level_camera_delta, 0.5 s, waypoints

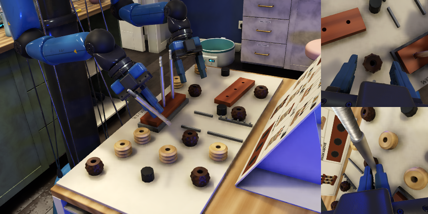R -42 449 755, 59 71 -38, -80 58 -17, 9. L 73 487 1022, 20 84 -51, -93 0 -37, 62. Base. Camera 559, -4 50 86, 100 7 0

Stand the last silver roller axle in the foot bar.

R486495569459450525491 L500500500
